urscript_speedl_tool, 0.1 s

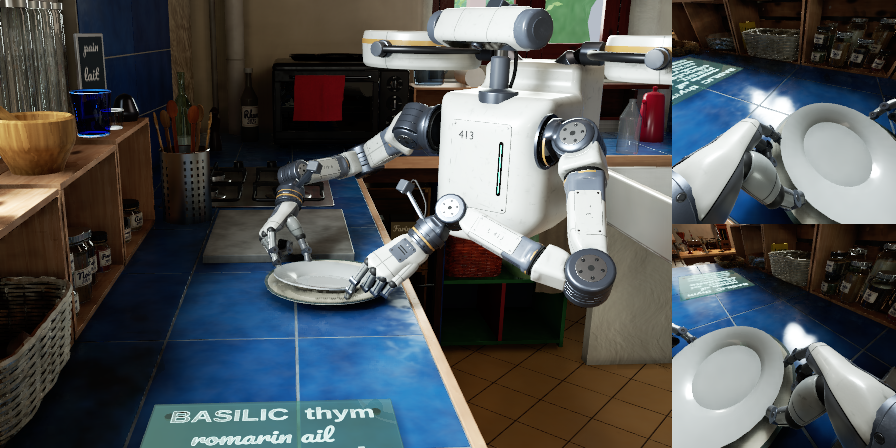R -85 487 1425, 40 82 -42, -76 4 -65, 35, tips 15 12 125, 21 90 127, 6 34 76, -9 33 67, -20 34 60. L 58 487 1275, -40 82 41, 69 -3 72, 45, tips 15 -1 124, 17 -87 126, 6 -35 76, -9 -33 67, -20 -34 60. Camera 518, 0 27 96, 100 -1 0

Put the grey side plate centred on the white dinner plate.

speedl(in_tool([0.000, 0.000, 0.000, 0.00, 0.00, 0.00]), a=5) # right
rq_move(129) # right
set_thumb([0.017, -0.128, -0.030]) # right
set_index([0.003, 0.002, -0.010]) # right
set_middle([0.000, 0.000, 0.000]) # right
set_ring([0.000, 0.000, 0.000]) # right
set_little([0.000, 0.000, 0.000]) # right
speedl(in_tool([-0.008, 0.002, -0.005, 0.00, 0.00, 0.00]), a=5) # left
rq_move(181) # left
set_thumb([-0.007, -0.027, 0.002]) # left
set_index([0.025, -0.021, -0.005]) # left
set_middle([0.000, 0.000, 0.000]) # left
set_ring([0.000, 0.000, 0.000]) # left
set_little([0.000, 0.000, 0.000]) # left
